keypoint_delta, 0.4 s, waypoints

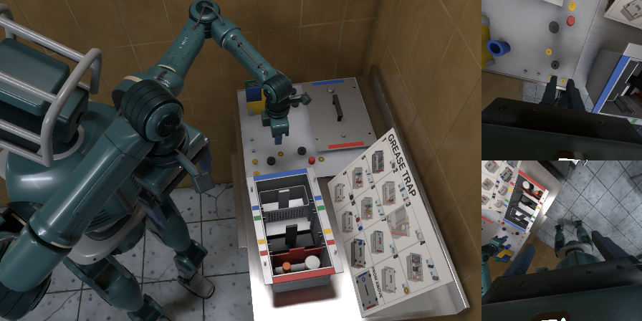R -138 581 336, 0 100 0, -58 0 -82, 110. L 41 969 739, 0 100 1, 11 1 -99, 19. Base. Camera 1144, -6 83 56, 100 7 0

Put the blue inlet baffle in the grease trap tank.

R500500500500500500500500500 L486499644500500503501499503 B500500500
